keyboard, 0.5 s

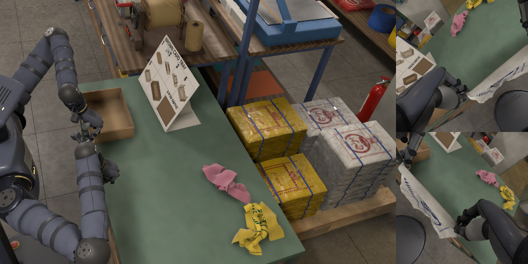R -216 1188 875, -25 96 -10, 76 26 60, 0, tips 19 40 125, 25 54 126, 7 50 125, -10 43 56, -22 42 51. L -294 1187 1077, -25 96 -9, -93 -26 -25, 0, tips 14 -44 123, 25 -52 126, 5 -45 122, -10 -43 56, -22 -42 51. Base. Camera 2270, 8 72 69, 99 -11 0

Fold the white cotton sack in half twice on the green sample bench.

R> d87 f70 w34 i3 l7 L> d87 f70 w34 i3 l7
